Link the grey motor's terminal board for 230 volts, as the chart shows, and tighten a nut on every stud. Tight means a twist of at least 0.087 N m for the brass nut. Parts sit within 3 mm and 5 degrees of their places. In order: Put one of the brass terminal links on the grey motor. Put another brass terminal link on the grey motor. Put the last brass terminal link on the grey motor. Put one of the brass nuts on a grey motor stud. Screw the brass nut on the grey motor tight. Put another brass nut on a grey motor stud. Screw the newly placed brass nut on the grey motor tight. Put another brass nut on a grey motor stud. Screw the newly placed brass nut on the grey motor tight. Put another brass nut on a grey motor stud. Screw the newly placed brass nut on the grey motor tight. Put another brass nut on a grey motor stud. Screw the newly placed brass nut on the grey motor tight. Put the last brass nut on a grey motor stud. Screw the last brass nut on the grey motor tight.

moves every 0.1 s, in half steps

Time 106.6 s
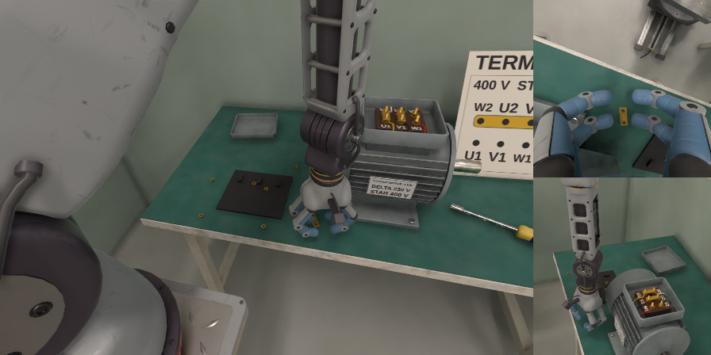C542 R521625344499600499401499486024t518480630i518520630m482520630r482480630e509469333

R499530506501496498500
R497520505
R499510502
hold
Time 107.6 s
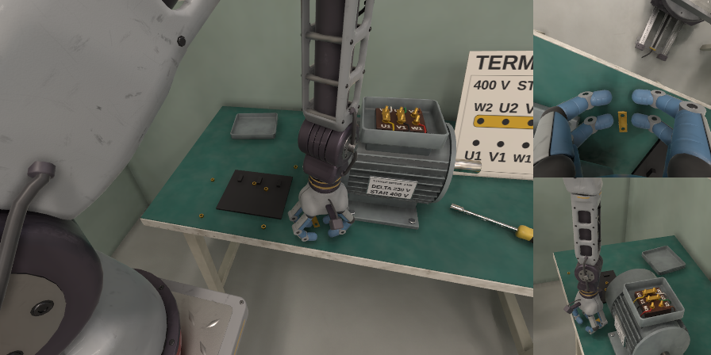C542 R520630346500600500401500483024t518480630i518520630m482520630r482480630e511474336

R501508507500498500500
R500510504
R500510504
R500508504
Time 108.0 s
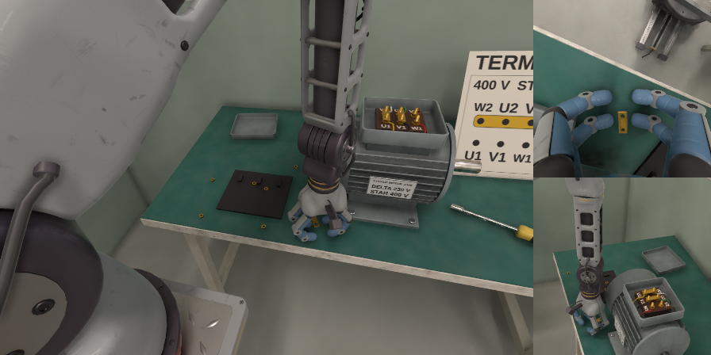C542 R520632347500600500402500483024t518480630i518520630m482520630r482480630e511476338

hold
hold
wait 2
R500502500
hold
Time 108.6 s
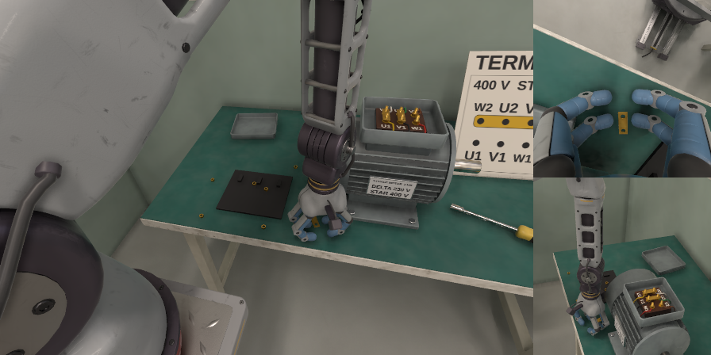C542 R520633347500600500402500483024t518480630i518520630m482520630r482480630e511476338

R500504500
hold
R500502500
R501502498
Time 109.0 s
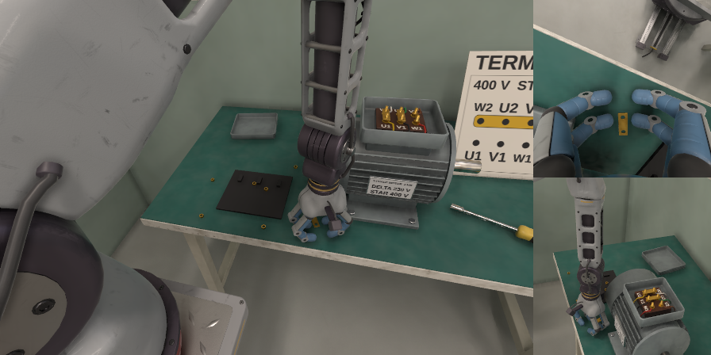C542 R520633347500600500402500483024t518480630i518520630m482520630r482480630e512477338

hold
R500502500
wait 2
Rt500503500i500499500m500499500r500501500
R500502500t500506500i500495500m500496500r500505500
hold
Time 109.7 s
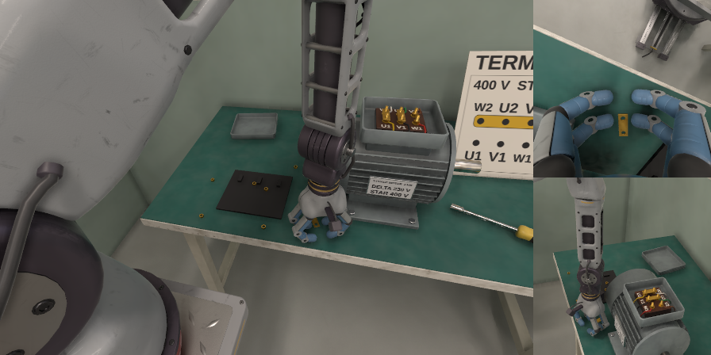C542 R520633347500600500402500483020t518483630i518519630m482519630r482481630e512477339

Rm500496500
Rt500502501i500496501m500496501r500504501
R500502500i500496501m500496501r500504501
R500504500t500502500i500495500m500496500r500504500
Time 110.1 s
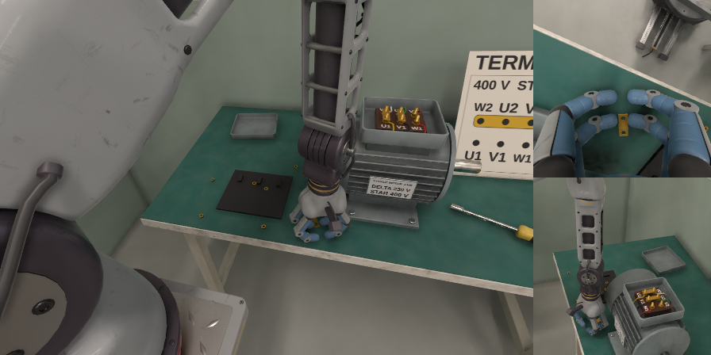C542 R520633347500600500402500483011t518487631i518514631m482514631r482486631e512477338

R500504500t500503500i500495500m500495500r500505500
Rt500504500i500495500m500495500r500505500
R500502500i500495500m500500501r500500501
Rt500504500i500495500
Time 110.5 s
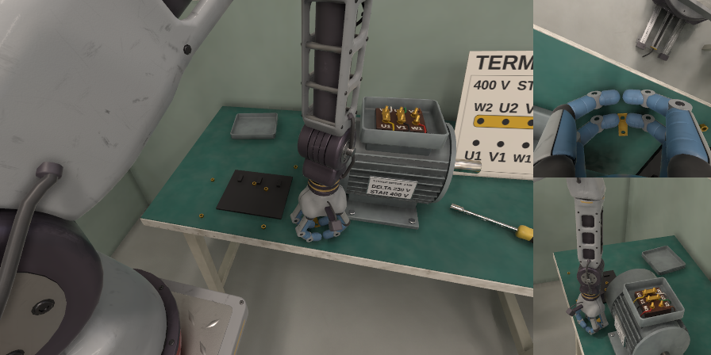C542 R520633347500600500402500483002t518490631i518508631m482512631r482488631e512477338

Rt500504500i500496500m500500499r500500499
R500502500t500504500
Rt500500499i500498499m500498499r500502499
Rt500501498i500496497m500495498r500505498
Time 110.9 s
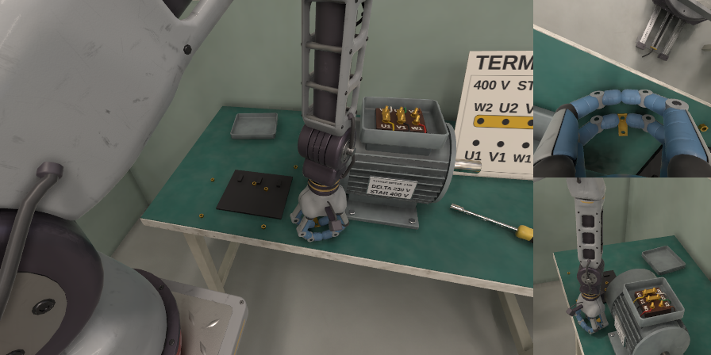C542 R520633347500600500402500483000t518493631i518506631m482513630r482488630e512477338

hold
R500502500
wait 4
R500504500
hold
hold
